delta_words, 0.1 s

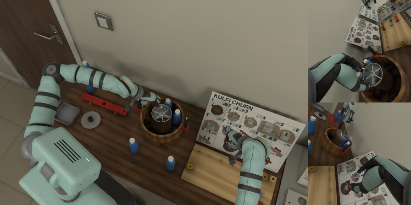R 271 1062 415, 0 100 0, -27 0 96, 20, tips 13 16 105, 13 62 105, 6 37 62. L -54 1096 621, 2 100 0, -98 1 -22, 40, tips 13 -13 105, 17 -66 105, 3 -66 105. Base. Camera 1352, -3 86 50, 100 4 0

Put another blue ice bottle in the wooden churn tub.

R right 0 tipaway 0 open 1t500500500i500500500m499500500 L left 31 down 11 near 40 ccw 2 tipleft 1t500501500 B500500500
